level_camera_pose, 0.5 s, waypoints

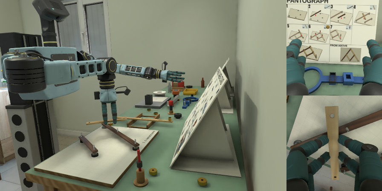R -150 259 807, -1 100 0, 19 0 -98, 12, tips 19 -15 130, 19 13 130, -19 14 130, -19 -14 130. L 238 161 1338, 93 13 -35, -35 0 -94, 112, tips 19 66 131, 19 -66 131, -19 -66 131, -19 66 131. Base. Camera 326, -1 20 98, 100 5 0
R463565452499600500519500402012t500500500i500500500m500500500r500500500 L560540584593513465465500406112t500500500i500500500m500500500r500500500 B500500500

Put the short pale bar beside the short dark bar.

R456569444499600500519500402000t500517493i500475486m500475486r500526486
